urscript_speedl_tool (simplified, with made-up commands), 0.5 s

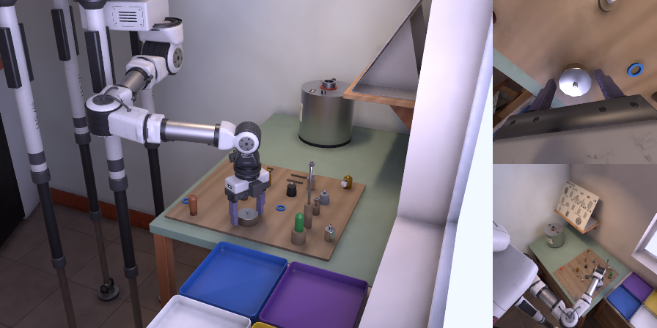R 2 713 1099, 0 100 1, 78 0 62, 75. Base. Camera 741, 0 46 89, 100 0 0

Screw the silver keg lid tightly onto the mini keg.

speedl(in_tool([0.000, 0.000, 0.000, 0.00, 0.00, 0.00]), a=5)
rq_move(154)
set_base([0.000, 0.000, 0.000])
